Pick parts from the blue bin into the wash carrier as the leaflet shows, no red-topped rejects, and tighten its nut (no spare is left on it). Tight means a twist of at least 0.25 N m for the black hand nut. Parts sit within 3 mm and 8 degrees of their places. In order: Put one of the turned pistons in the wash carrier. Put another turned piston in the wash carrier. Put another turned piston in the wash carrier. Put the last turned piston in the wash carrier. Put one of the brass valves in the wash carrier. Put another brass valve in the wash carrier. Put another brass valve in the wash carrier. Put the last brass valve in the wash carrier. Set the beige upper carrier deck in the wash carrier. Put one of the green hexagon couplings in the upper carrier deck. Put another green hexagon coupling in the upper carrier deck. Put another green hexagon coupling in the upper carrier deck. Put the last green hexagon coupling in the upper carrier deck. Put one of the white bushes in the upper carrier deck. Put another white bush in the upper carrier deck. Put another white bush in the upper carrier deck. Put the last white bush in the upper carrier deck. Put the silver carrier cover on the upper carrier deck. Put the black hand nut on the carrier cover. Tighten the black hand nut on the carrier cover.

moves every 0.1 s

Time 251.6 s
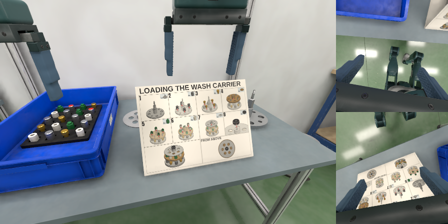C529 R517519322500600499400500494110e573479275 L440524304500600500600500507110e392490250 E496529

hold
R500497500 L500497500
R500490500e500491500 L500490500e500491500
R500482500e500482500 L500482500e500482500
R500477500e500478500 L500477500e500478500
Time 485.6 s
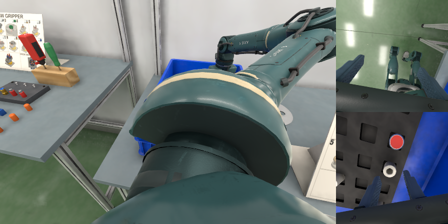C542 R559602399500600499597500526046e574522330 L407519201500600500530500595110e439485137 E428542

R495517503
R496521502500500501500
R499520501501500501460
R500513500501500500460
R500504500500500500460
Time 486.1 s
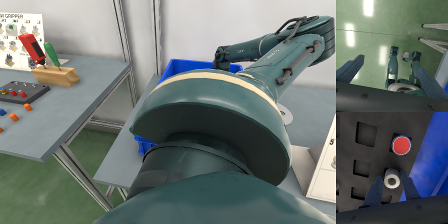C542 R558611400499600500597501526032e573525333 L407519201500600500530500595110e439485137 E428542

R500500500500500500464
hold
hold
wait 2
R501490500
R503478500500501500500
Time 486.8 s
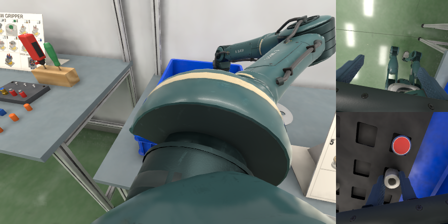C542 R558610400499600500597501526029e573525332 L407519201500600500530500595110e439485137 E428542

R509463499500504500500e505489490
R517452499500508500500e505485488
R530449498500513500500e505483486
R541452498499517500500e503485487
R546456498499520500500e501488491
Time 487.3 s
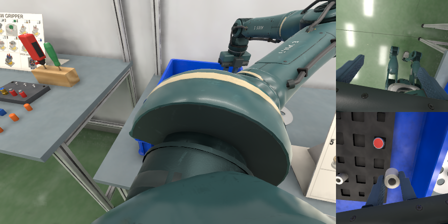C542 R571585399498600500600502507029e576516325 L407519201500600500530500595110e439485137 E428542

R544462498500520500500
R534472498500515500500
R523482499500509499500
R511491500500504499500
hold
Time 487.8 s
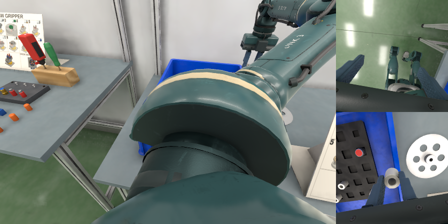C542 R587572398499600500599501483029e575513324 L407519201500600500530500595110e439485137 E428542

hold
hold
hold
B499500499
B494498495
B485496486
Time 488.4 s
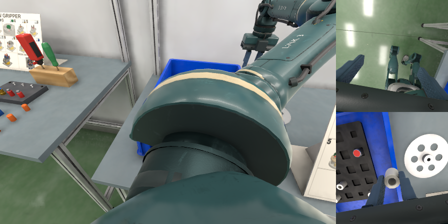C542 R587571398499600500599501484029e575513324 L407519201500600500530500595110e439485136 E428542

B475493476
B464491467
B455489459
B448487451
B443486446
